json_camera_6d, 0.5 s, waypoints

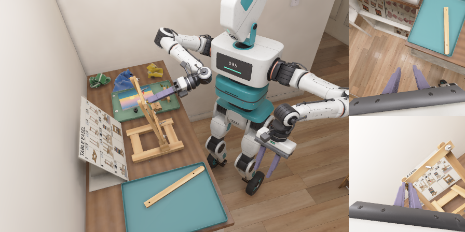R -103 -69 1064, -91 42 1, 5 10 99, 11. L 344 211 948, -10 83 54, -69 -45 56, 42. Base. Camera 1042, -9 -72 -69
{"right": {"position": [-0.103, -0.069, 1.064], "rotation": [-0.413, -0.904, 0.112, 0.051, 0.099, 0.994], "gripper": 0.011}, "left": {"position": [0.344, 0.211, 0.948], "rotation": [-0.714, 0.319, -0.623, -0.693, -0.452, 0.562], "gripper": 0.042}, "base": [0.000, 0.000, 0.000]}

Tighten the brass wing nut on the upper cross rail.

{"right": {"position": [-0.102, -0.068, 1.065], "rotation": [-0.417, -0.903, 0.100, 0.047, 0.089, 0.995], "gripper": 0.043}, "left": {"position": [0.344, 0.211, 0.948], "rotation": [-0.714, 0.319, -0.623, -0.693, -0.451, 0.563], "gripper": 0.042}, "base": [0.000, 0.000, 0.000]}
